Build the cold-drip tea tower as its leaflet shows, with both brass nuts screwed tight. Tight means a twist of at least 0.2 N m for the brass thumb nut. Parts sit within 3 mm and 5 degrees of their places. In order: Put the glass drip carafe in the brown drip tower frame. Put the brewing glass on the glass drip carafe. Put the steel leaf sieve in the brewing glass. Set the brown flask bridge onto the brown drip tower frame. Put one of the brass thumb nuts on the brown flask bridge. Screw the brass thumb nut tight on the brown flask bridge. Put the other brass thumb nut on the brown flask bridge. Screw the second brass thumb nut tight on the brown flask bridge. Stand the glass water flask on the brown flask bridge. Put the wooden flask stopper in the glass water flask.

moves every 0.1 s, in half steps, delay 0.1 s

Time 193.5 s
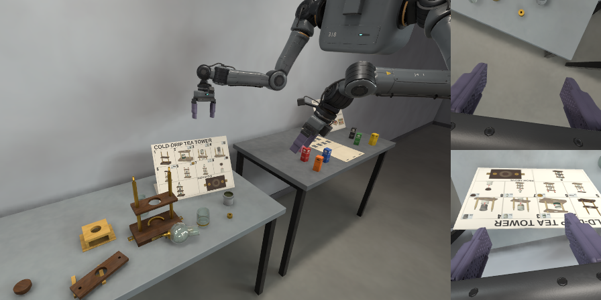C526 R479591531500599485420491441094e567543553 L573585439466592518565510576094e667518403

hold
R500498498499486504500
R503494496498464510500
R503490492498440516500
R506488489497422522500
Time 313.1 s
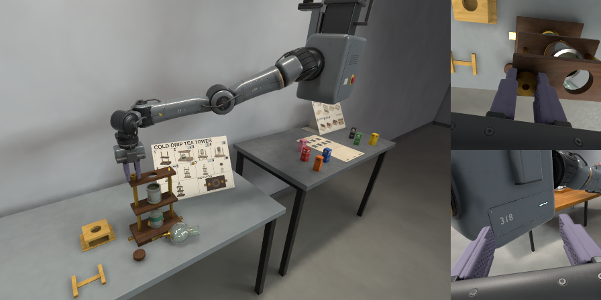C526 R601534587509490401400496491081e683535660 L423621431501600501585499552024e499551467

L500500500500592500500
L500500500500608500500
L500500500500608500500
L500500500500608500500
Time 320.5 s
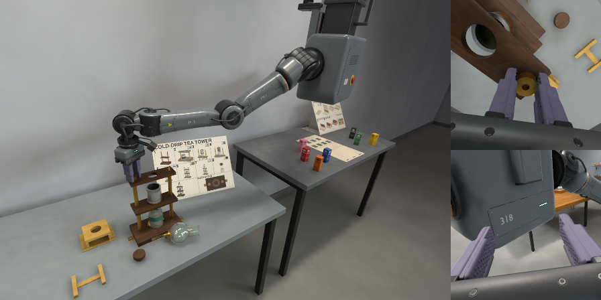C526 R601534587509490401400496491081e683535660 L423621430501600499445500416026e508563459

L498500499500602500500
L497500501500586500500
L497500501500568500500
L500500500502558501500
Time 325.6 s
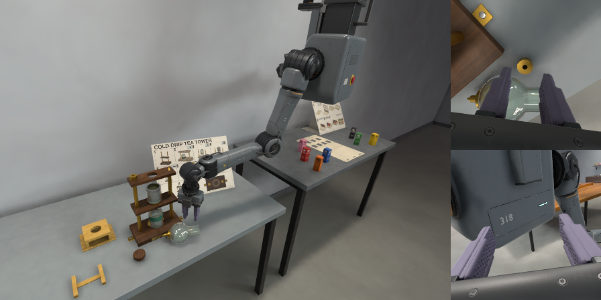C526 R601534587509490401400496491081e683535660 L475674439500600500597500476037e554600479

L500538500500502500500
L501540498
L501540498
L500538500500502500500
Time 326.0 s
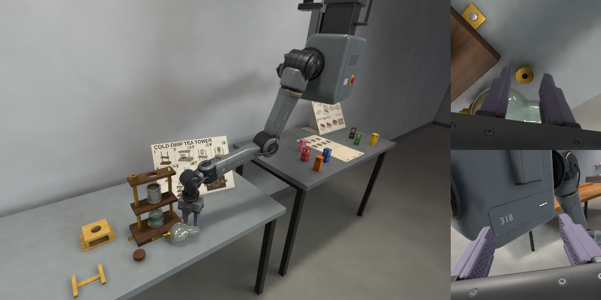C526 R601534587509490401400496491081e683535660 L475683439500600500597500475037e551599478

L499536502
L500532500500502500463
L500520500
L500508500
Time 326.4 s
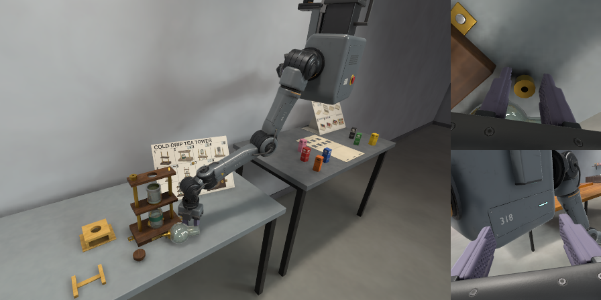C526 R601534587509490401400496491081e683535660 L475689439501600500596500473037e548598477

hold
L500502500
hold
hold
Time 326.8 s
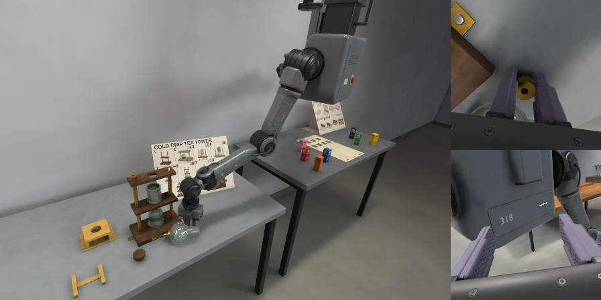C526 R601534587509490401400496491081e683535660 L475690439500600500596500473024e548598477

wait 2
R500496500 L500498500
R500486500e500486500 L500488500e503486499
R500474500e500470500 L500472500e503470499
R500462500e500460500 L498460499e502462501
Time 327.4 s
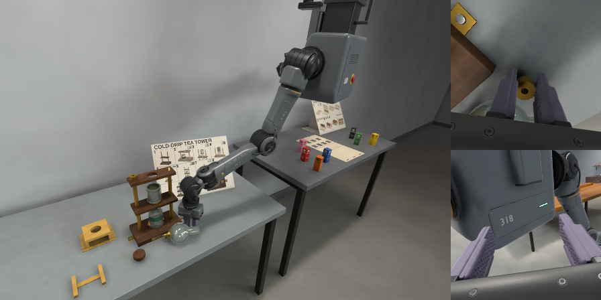C526 R601531587509490401400496491081e683532660 L475686439500600500596500473024e548595477

R500452500e503462499 L500450500e506464502
R500454500e501462498 L500454500e506462502
R500458500e500462500 L501458498e502462501
R500462500e500462500 L500462500e500462500
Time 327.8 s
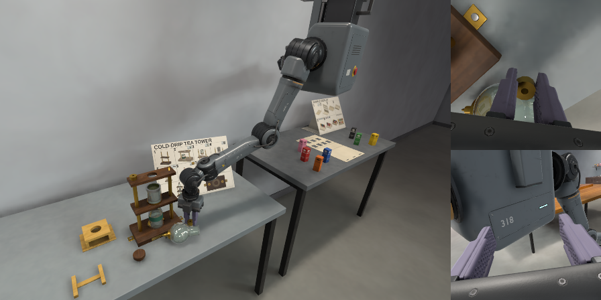C526 R601522587509490401400496491081e683526660 L475678439500600500596500473024e549589477

R500464500e500462500 L500462500e500460500
R500462500e500460500 L500462500e500460500
R500462500e500460500 L498462499e500460500
R500462500e500462500 L500462500e500462500
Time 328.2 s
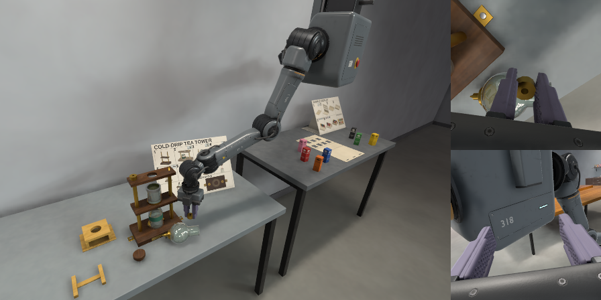C526 R601512587509490401400496491081e683515660 L475668439500600500596500473024e549578477

R500462500e500462500 L500462500e501462503
R500462500e500462500 L500462500e500462500
R500464500e500462500 L500464500e500460500
R500472500e497462501 L501470498e496458499
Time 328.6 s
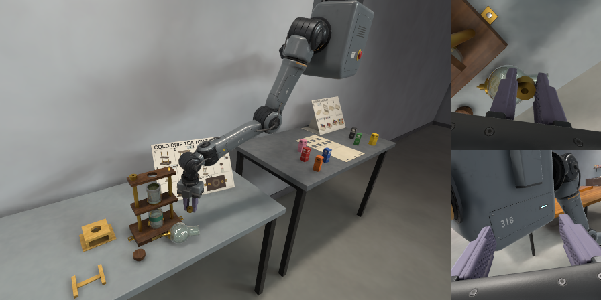C526 R601505587509490401400496491081e683508660 L475660439500600500596500473024e549572477

R500484500e497472501 L500484500e494470498
hold
hold
L500498500
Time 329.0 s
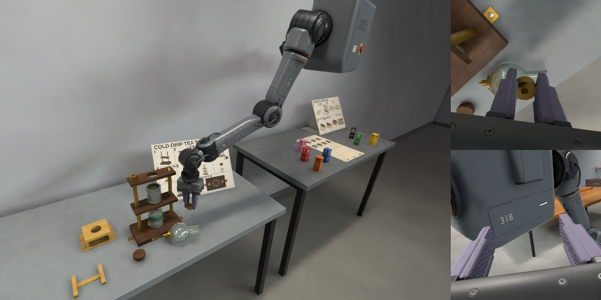C526 R601502587509490401400496491081e683503660 L475657439500600500596500473024e548566477

hold
hold
L506474502505494498500
L511444504510488495500
L514420503516482491500
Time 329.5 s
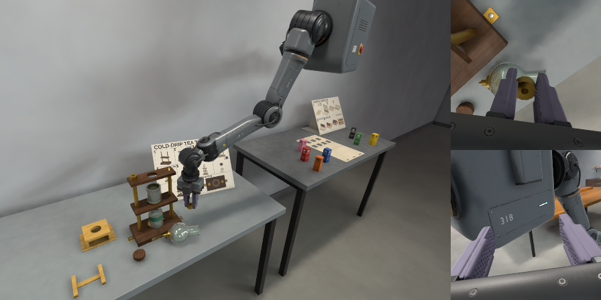C526 R601502587509490401400496491081e683503660 L476653439501600503597499476024e550567479

L515404505521476489500
L503396510518464492500
L491396514511450493500
L471402521503434497500
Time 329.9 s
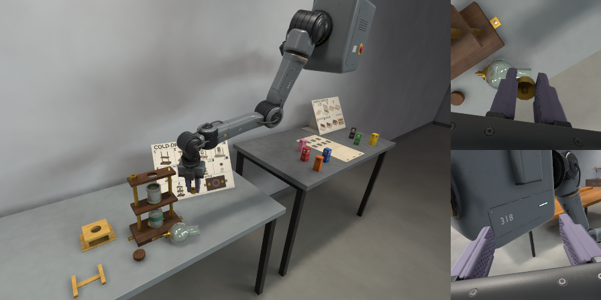C526 R601502587509490401400496491081e683503660 L478635440505599515600496495024e550567481

L449410524497420501500
L430424530492416499500
L418442532489416496500
L412468532484422492500
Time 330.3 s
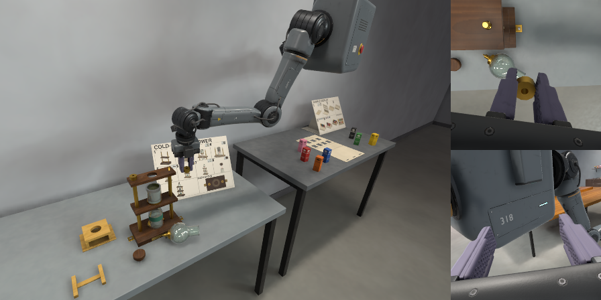C526 R601502587509490401400496491081e683503660 L465614447496599512582496557024e544565478

L416492531483432489500
L444516520488456491500
L474532508494480498500
L495526502498494499500
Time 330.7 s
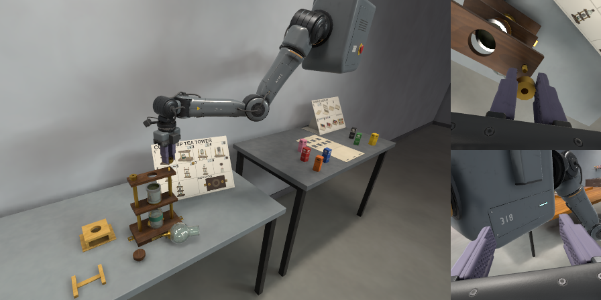C526 R601502587509490401400496491081e683503660 L450614452500600501551499586024e532559477

R500500500
hold
hold
L499502502
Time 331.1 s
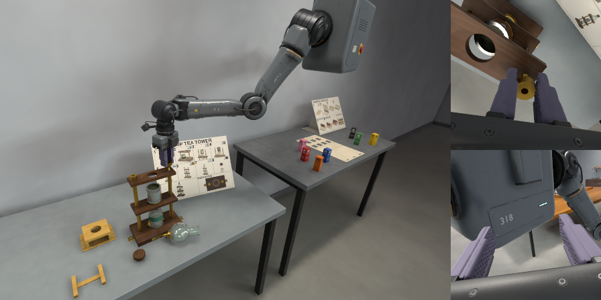C526 R601502587509490401400496491081e683503660 L450616452500600500550500587024e532559477

L497504501499500502500
L497506501
L500506500
L500506500
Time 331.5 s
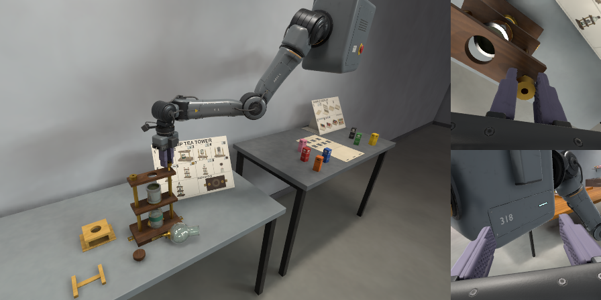C526 R601502587509490401400496491081e683503660 L449617452499600500550500587024e532559478

L500506500
hold
hold
L502498501
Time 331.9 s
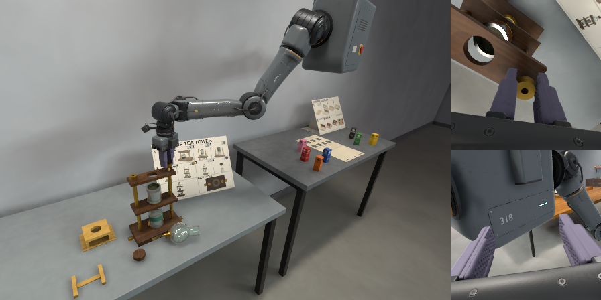C526 R601502587509490401400496491081e683503660 L449618452500600500550500587024e532559478

L502492501
L502492501
hold
hold
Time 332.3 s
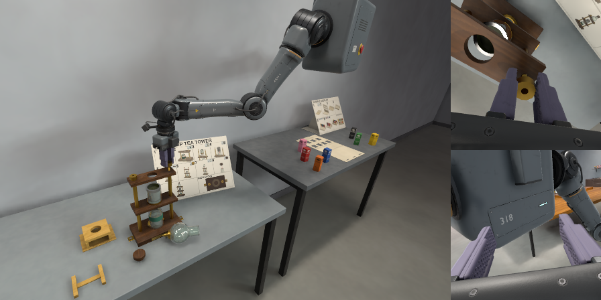C526 R601502587509490401400496491081e683503660 L450617452499600500550500587024e532559478

hold
L498500499501500498500
L498504499
L498504499
L500506500
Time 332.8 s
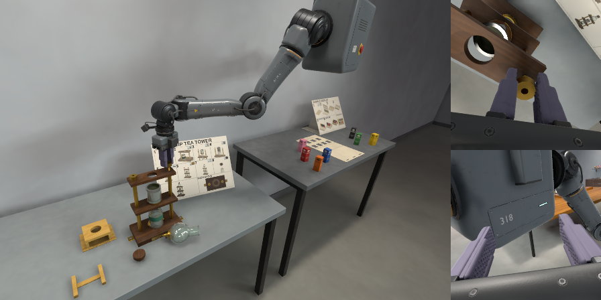C526 R601502587509490401400496491081e683503660 L449617452500600501550499587024e532558478

L500506500
L500506500
L500506500
hold
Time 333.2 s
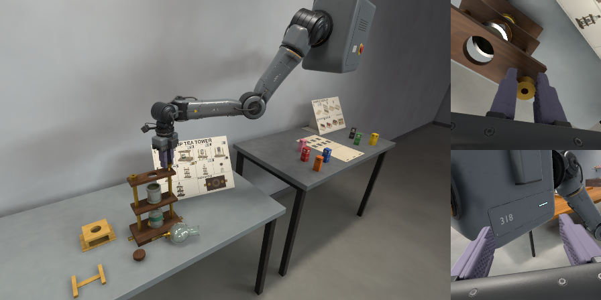C526 R601502587509490401400496491081e683503660 L449618452501600500550499587024e531558478

hold
L500498500501500503500
L500490500
L500490500499500502500
L500496500
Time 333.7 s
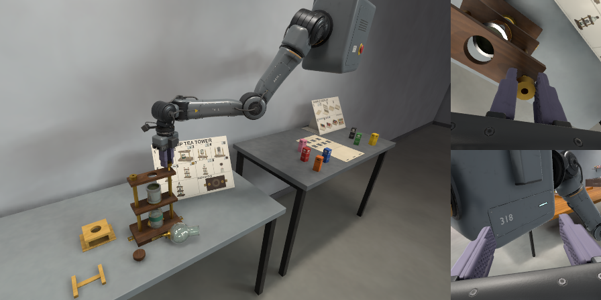C526 R601502587509490401400496491081e683503660 L449616452499600501550500587024e532559478

hold
hold
L500502500
L501504498
L500506500
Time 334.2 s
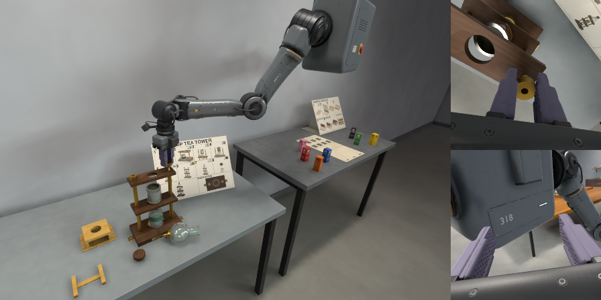C526 R601502587509490401400496491081e683503660 L450617452499600500550500587024e532559478

L500506500
L500506500
L500506500
L500504500
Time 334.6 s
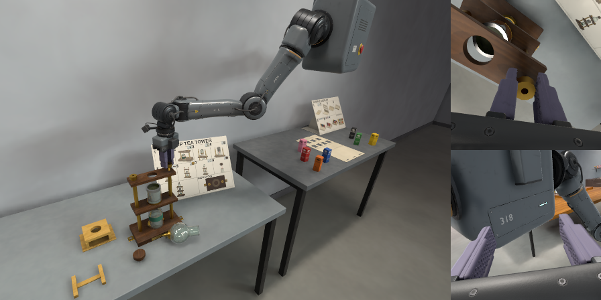C526 R601502587509490401400496491081e683503660 L450618452499600500550500587024e532559479

hold
hold
L500504500
L500506500
L500506500499500497500
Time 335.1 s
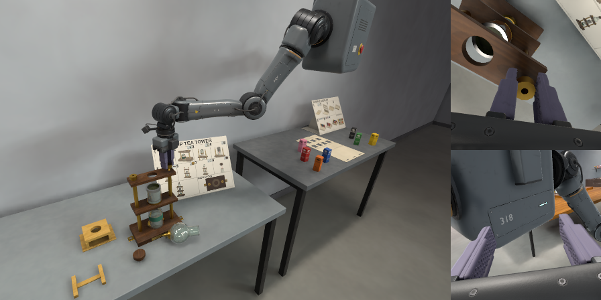C526 R601502587509490401400496491081e683503660 L450619452499600501550500587024e532559479

L500506500499508497500
L501502503500546500500
L503502503500586500500
L503502503500602500500
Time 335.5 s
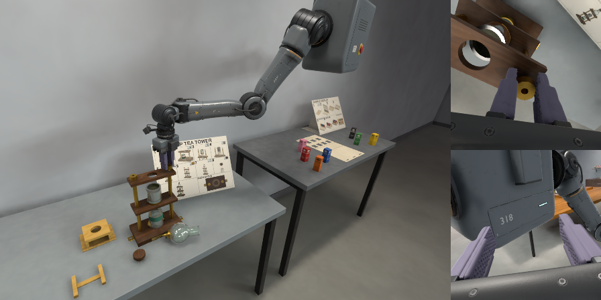C526 R601502587509490401400496491081e683503660 L450620453500600500569500572024e534560479

L506502502500606500500
L506502502500608500500
L504502499500608500500
L505502498500608500500
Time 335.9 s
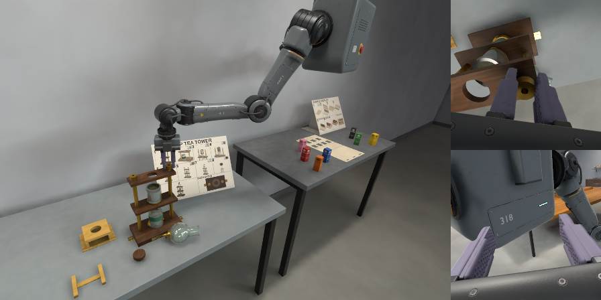C526 R601502587509490401400496491081e683503660 L451620453500600500600500510024e537561478

L505502498500608500500
L504502495500606500500
L502502494500606500500
L502502494500608500500
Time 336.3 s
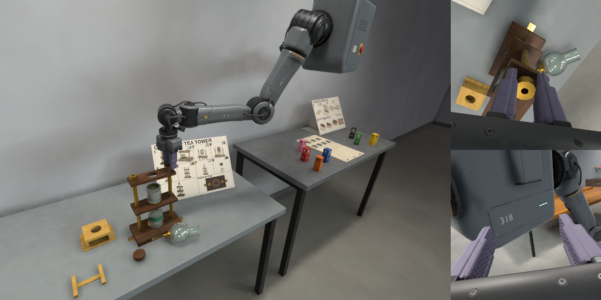C526 R601502587509490401400496491081e683503660 L453620453500600500568500427024e540563477

L500502494500608500500
L498502493500608500500e485490482
L498502493500606500500
L496502494500606500500
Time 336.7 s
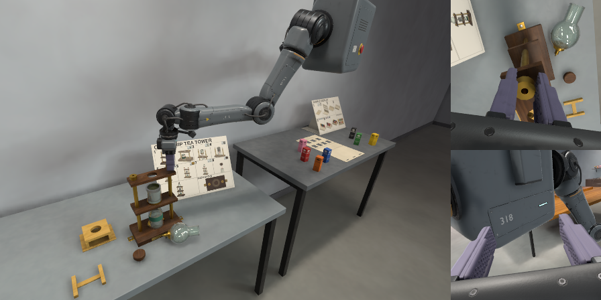C526 R601502587509490401400496491081e683503660 L453620451500600500493500400024e538561474

L494502494500608500500
L493502495500608500500
L493502495500606500500
L492502497500606500500
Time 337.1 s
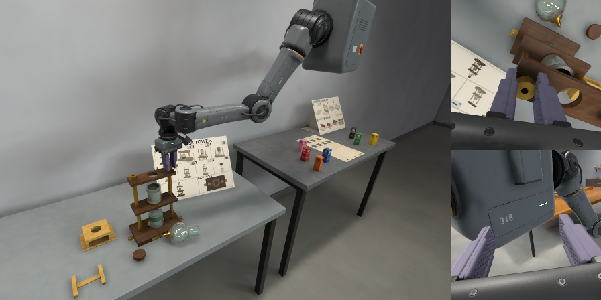C526 R601502587509490401400496491081e683503660 L453620450500600500429500430024e534559470

L490502498500608500500
L491502501500608500500
L491502501499606502500
L490502503499606502500
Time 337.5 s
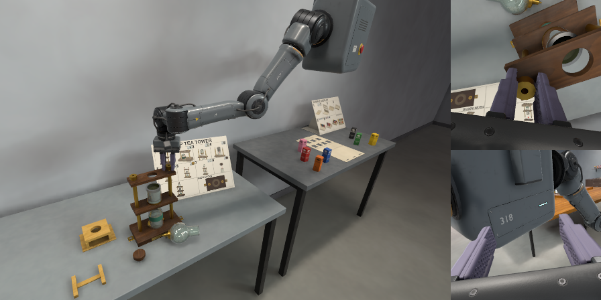C526 R601502587509490401400496491081e683503660 L451620450500600500401500514024e528551460

L492502504500608500500
L494500506500608500500e488474470
L494500506500606500500e489478477
L495500507502606501500e489478479
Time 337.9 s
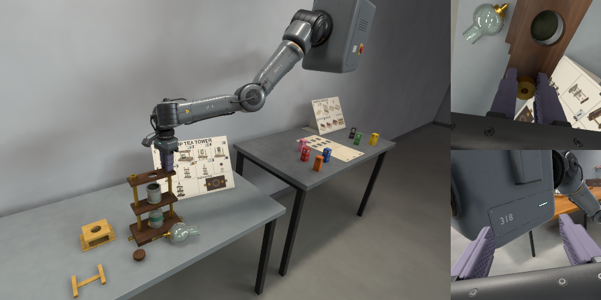C526 R601502587509490401400496491081e683503660 L450620450500600500443500582024e524545453

L497500508502606501500e492478480
L497500508500608500500e492480482
L500502506500606500510e493482483
L502500507502604501500
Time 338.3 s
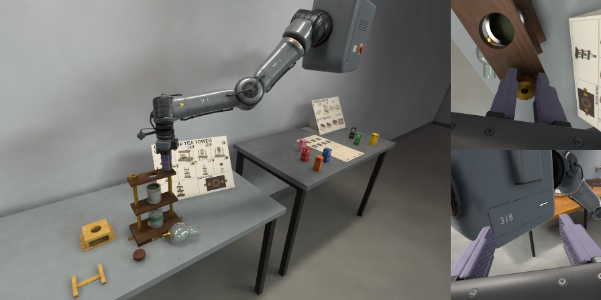C526 R601502587509490401400496491081e683503660 L449620452500600500521500598024e522540449

L502500505502598501500
L501500503500562500500
hold
L504500495
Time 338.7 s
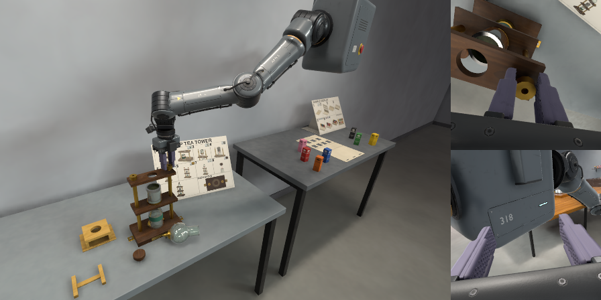C526 R601502587509490401400496491081e683503660 L450620453500600500571500571034e522538446

L510498491502492501500
L506500494500454500500e509512503
L503500499501412498500e507520517
L501500503500394500500
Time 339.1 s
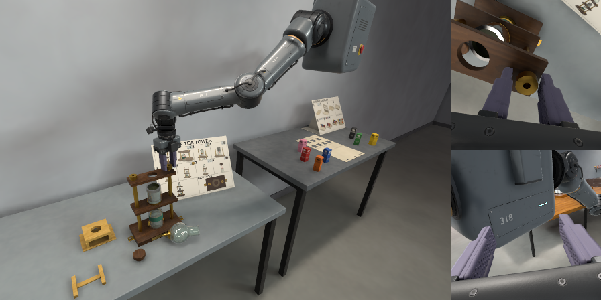C526 R601502587509490401400496491081e683503660 L451620451500600500551500586034e523540447

L500500500500392500500
L498500499500392500500e506520524
L498500499498392499500
L502502501498394499500
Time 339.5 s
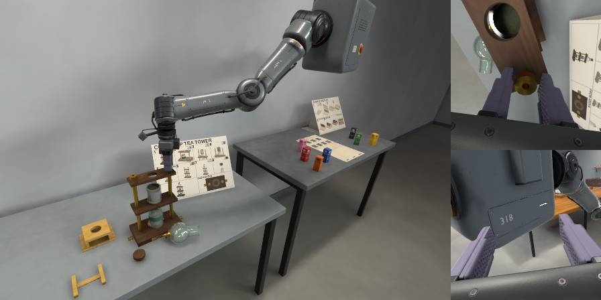C526 R601502587509490401400496491081e683502660 L451620451500600501471499596034e525544451

L500500500500394500500e511526529
L497500501500392500500e516538550
L499502502500392500500e522544563
L502502501498392499500
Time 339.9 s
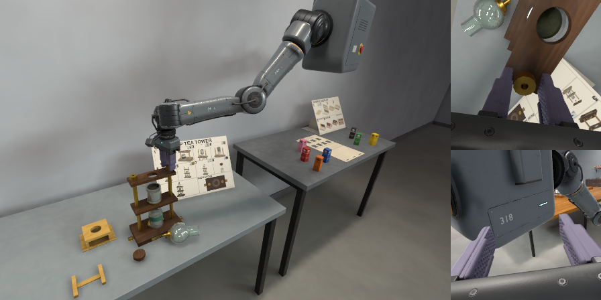C526 R601502587509490401400496491081e683503660 L451620451500600501414499552034e527549458

L503500499498392499500
L499498497500394500500
L500500500500394500500
L500500500498392499500
